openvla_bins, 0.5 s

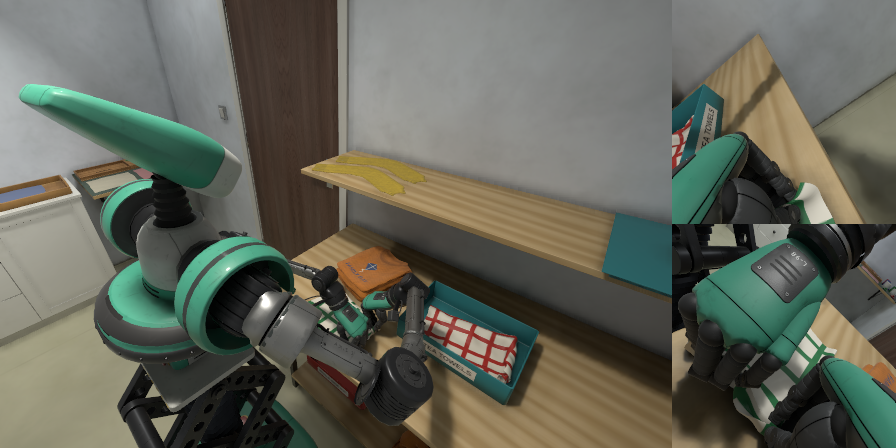R 112 314 945, -1 86 52, -86 -27 43, 0, tips 18 32 124, 21 48 125, 3 45 125, -12 47 121, -28 48 109. L 44 359 877, 1 87 50, -78 -30 55, 0, tips 14 -32 124, 20 -46 124, 2 -46 125, -12 -47 122, -28 -49 109. Base. Camera 786, -1 -86 -51

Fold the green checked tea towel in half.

129 129 127 128 128 128 0 127 124 131 129 132 130 127 132 129 128 131 128 127 131 128 130 129 128 128 128 128 0 127 132 131 128 124 130 127 125 129 128 125 129 127 125 128 128 128 128
